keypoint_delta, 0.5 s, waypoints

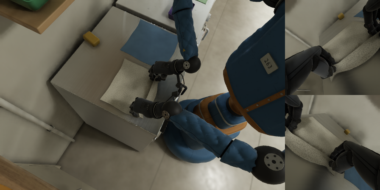R 138 749 412, -4 100 1, -91 -4 42, 1, tips 19 44 120, 25 60 125, 6 61 125, -13 55 120. L 60 749 246, -3 100 1, 91 4 -42, 0, tips 18 -42 121, 25 -59 125, 6 -57 124, -13 -53 121. Camera 1618, 9 92 39, 100 -9 0

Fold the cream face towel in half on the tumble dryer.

R514427494518497491526501487t502522489i498481492m500489495r500499500 L525426489503500499503501499t503476488i498519492m500508496r500500500
